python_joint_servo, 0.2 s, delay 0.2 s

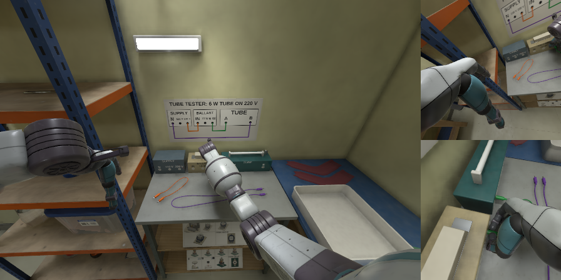R joints 50 13 -7 66 -6 -93 127, 859 -382 35, 51 16 -84, -42 -81 -41, 0, tips 22 42 133, 28 69 136, 9 55 79. L joints 110 48 -94 129 58 -83 83, 594 93 362, 0 0 -100, -100 0 0, 119, tips 21 14 152, 30 -130 154, 6 -130 154. Torso joints 541. Base. Head -25 31. Camera 146 -37 743, 78 -36 -51, -42 -91 0
right.servo_j([0.880, 0.225, -0.129, 1.147, -0.107, -1.618, 2.219])
right.gripper.move(0.000)
right.move_thumb(0.022, 0.042, 0.133)
right.move_index(0.028, 0.069, 0.136)
right.move_middle(0.009, 0.055, 0.079)
left.servo_j([1.920, 0.840, -1.633, 2.250, 1.010, -1.449, 1.456])
left.gripper.move(0.119)
left.move_thumb(0.021, 0.014, 0.152)
left.move_index(0.030, -0.130, 0.154)
left.move_middle(0.006, -0.130, 0.154)
torso.move(0.541)
base.move(0.000, 0.000, 0.000)
head.move(-0.429, 0.541)

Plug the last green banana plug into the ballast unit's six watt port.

right.servo_j([0.879, 0.225, -0.129, 1.149, -0.107, -1.619, 2.219])
right.gripper.move(0.015)
right.move_thumb(0.024, 0.030, 0.133)
right.move_index(0.027, 0.081, 0.135)
right.move_middle(0.009, 0.055, 0.086)
